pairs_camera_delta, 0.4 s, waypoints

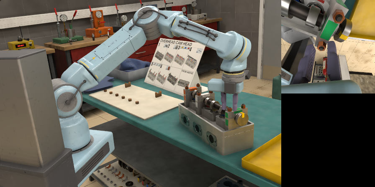R 299 43 946, 9 94 32, 85 9 -52, 23. Base. Camera 535, -9 -94 -32

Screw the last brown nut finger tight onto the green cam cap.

position x=+1 y=-4 z=+10 rotation rx=-4.6 ry=-49.4 rz=-16.1 | base forward=+0 left=+0 turn_left=+0.0
